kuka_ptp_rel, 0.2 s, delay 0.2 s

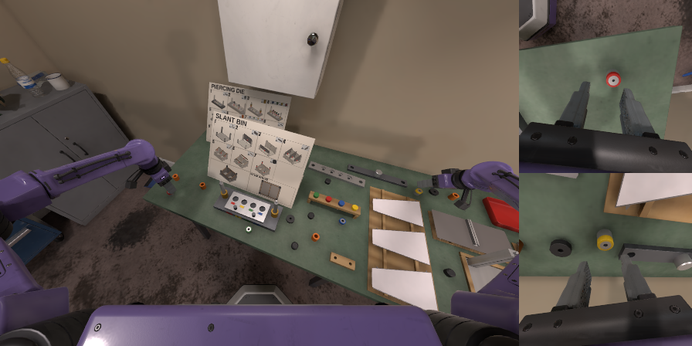R joints 101 68 37 44 -19 -49 -32, 540 -703 65, 47 -2 -88, 4 100 0, 44. L joints 102 62 57 90 -61 -79 7, 527 378 67, 2 -2 -100, 66 76 0, 44. Torso joints 783. Base. Head 0 52. Camera 126 1 672, 62 0 -79, 0 -100 0

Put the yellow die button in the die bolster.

R: PTP_REL {A1 -0.02, A2 -0.07, A3 -0.01, A4 -0.03, A5 -0.01, A6 0.00, A7 0.06}
L: PTP_REL {A1 -0.06, A2 -0.05, A3 -0.04, A4 -0.12, A5 0.03, A6 0.09, A7 -0.12}
